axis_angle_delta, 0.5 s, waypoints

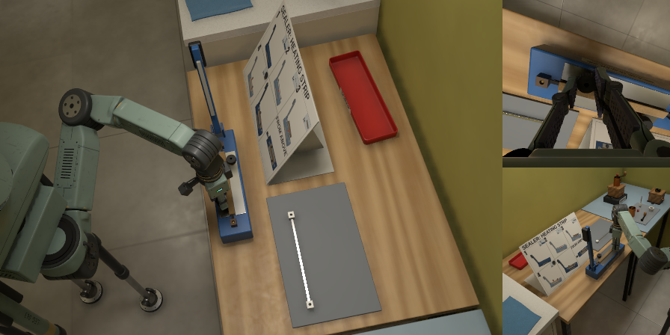R 535 238 90, 0 0 -100, -63 77 -1, 24. Base. Camera 891 -338 1351, -20 46 -86, 97 21 -12

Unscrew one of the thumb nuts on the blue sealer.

position: -0.1 0.0 0.2; rotation: 0.00 0.00 1.00 58.7; gripper: 0.0
base: 0.0 0.0 0.0
